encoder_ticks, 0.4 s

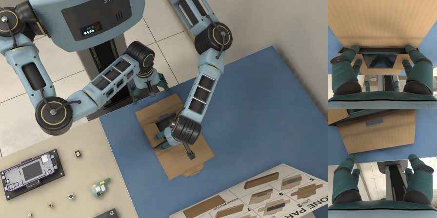R joints 75 7 -100 115 -113 86 31, 276 59 845, 8 3 -100, -18 -98 -4, 112, tips 19 -65 131, 19 63 131, -19 63 131, -19 -64 131. L joints 62 14 -71 70 -105 102 -38, 455 56 826, -32 -1 -95, -2 -100 1, 98, tips 19 57 131, 19 -57 131, -19 -57 131, -19 57 131. Torso joints 681. Base. Camera 777 -121 1868, -37 17 -91, 48 87 -3
2901,2126,914,3356,758,3031,2401,112,19,-65,131,19,63,131,-19,63,131,-19,-64,131,2749,2211,1238,2847,857,3203,1612,98,19,57,131,19,-57,131,-19,-57,131,-19,57,131,681,0,0,2048

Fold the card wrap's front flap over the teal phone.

2888,2113,873,3317,753,2998,2288,112,19,-66,131,19,66,131,-19,66,131,-19,-66,131,2745,2212,1235,2847,852,3196,1612,99,19,57,132,19,-58,132,-19,-53,132,-19,53,132,681,0,0,2048
